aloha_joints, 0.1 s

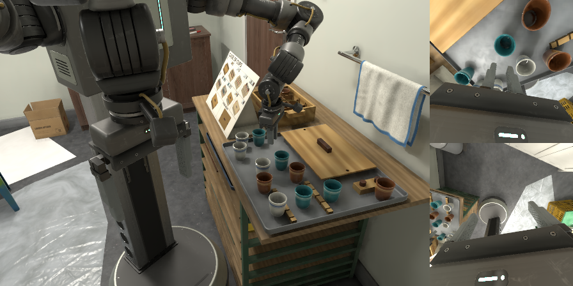R joints 112 34 -107 97 -84 18 151, 544 -276 431, 0 0 -100, 0 -100 0, 110. L joints 63 53 -102 124 -76 -33 -6, 318 349 130, -2 10 -100, 23 -97 -10, 23. Torso joints 885. Base. Camera 863 -449 718, -62 58 -53, 71 70 -7
[1.096, 0.921, -1.784, 2.157, -1.324, -0.579, -0.112, 0.21, 1.963, 0.594, -1.869, 1.691, -1.461, 0.311, 2.636, 1.00, 0.885, 0.000, 0.000, 0.000]

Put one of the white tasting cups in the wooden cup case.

[1.180, 0.803, -1.912, 2.151, -1.289, -0.567, 0.006, 0.21, 1.959, 0.595, -1.870, 1.692, -1.458, 0.308, 2.637, 1.00, 0.887, 0.000, 0.000, 0.000]
